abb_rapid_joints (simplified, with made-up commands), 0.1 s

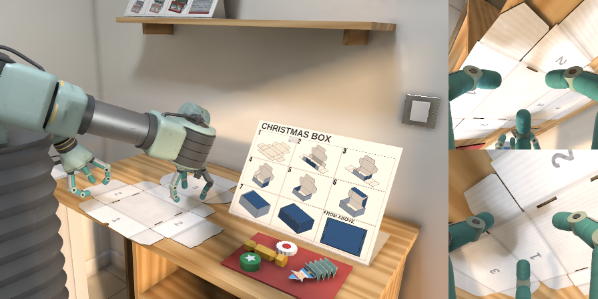R joints 66 23 -75 75 99 -96 -42, 585 -108 63, 7 14 -99, -49 86 9, 72, tips 0 -44 146, 38 22 146, -38 22 147. L joints 54 37 -85 133 67 -112 18, 410 109 72, 44 -10 -89, 33 94 6, 52, tips 0 34 138, 29 -17 137, -29 -17 136. Torso joints 434. Base. Camera -151 -862 540, 73 61 -31, 65 -76 3
T_ROB_R: MoveAbsJ [66.2,23.1,-75.1,74.5,99.1,-95.8,-42.0], v10, fine, tool0;
T_ROB_R: g_MoveTo 72.0;
T_ROB_R: Set_thumb [0.0,-44.0,146.4];
T_ROB_R: Set_index [38.0,22.0,146.4];
T_ROB_R: Set_middle [-38.1,22.1,146.6];
T_ROB_L: MoveAbsJ [53.7,36.6,-85.1,133.2,67.1,-112.5,17.9], v10, fine, tool0;
T_ROB_L: g_MoveTo 51.8;
T_ROB_L: Set_thumb [0.0,34.4,137.6];
T_ROB_L: Set_index [29.3,-16.9,136.5];
T_ROB_L: Set_middle [-29.0,-16.6,136.3];
Set_torso [434.4];
Set_base [0.0,0.0,0.0];

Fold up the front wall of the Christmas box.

T_ROB_R: MoveAbsJ [67.9,18.4,-77.2,71.4,101.4,-101.7,-53.6], v200, fine, tool0;
T_ROB_R: g_MoveTo 72.4;
T_ROB_R: Set_thumb [0.0,-44.1,146.0];
T_ROB_R: Set_index [38.4,22.3,146.4];
T_ROB_R: Set_middle [-38.0,22.0,146.5];
T_ROB_L: MoveAbsJ [52.1,19.7,-94.6,130.4,71.1,-138.0,35.7], v800, fine, tool0;
T_ROB_L: g_MoveTo 46.6;
T_ROB_L: Set_thumb [0.0,31.1,134.5];
T_ROB_L: Set_index [25.5,-14.8,134.0];
T_ROB_L: Set_middle [-25.9,-15.4,134.5];
Set_base [0.2,0.0,0.0];
